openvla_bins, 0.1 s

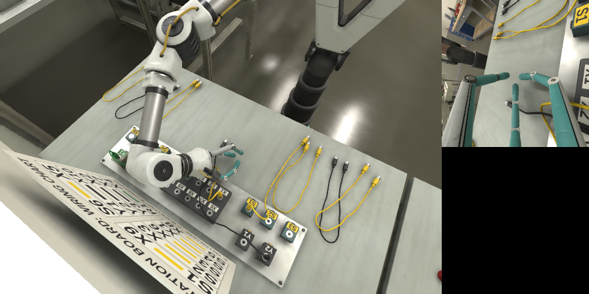R 51 34 708, 70 -6 71, -53 63 57, 22, tips 0 -22 199, 13 8 200, -13 8 199. Base. Camera 688, -2 -46 -89

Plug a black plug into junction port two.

123 126 130 128 123 117 33 128 128 128 128 128 128 128 128 128 128 128 128
